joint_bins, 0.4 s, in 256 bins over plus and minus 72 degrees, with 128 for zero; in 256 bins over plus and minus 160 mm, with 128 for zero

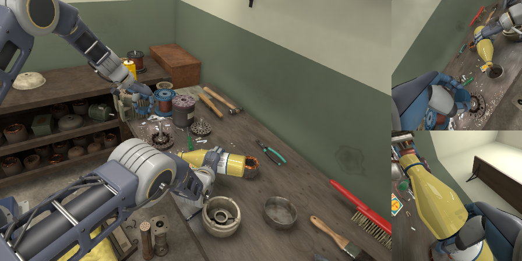R joints -24 84 2 66 -15 -53 -8, 873 223 109, 67 31 -67, 45 56 70, 68, tips 14 -2 105, 17 79 105, 3 79 105, -11 80 102. L joints 38 45 -6 92 65 37 -104, 691 461 251, 0 0 -100, -98 17 0, 26, tips 13 -18 104, 20 -56 105, 5 -57 105, -8 -36 47. Torso joints 530. Camera 447 -304 768, 42 67 -61, 87 -49 6

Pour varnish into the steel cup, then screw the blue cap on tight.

132 133 132 122 122 130 140 168 128 128 128 128 128 128 128 128 128 128 128 128 128 128 128 128 128 128 128 35 128 128 128 128 128 128 128 128 128 128 128 128 128
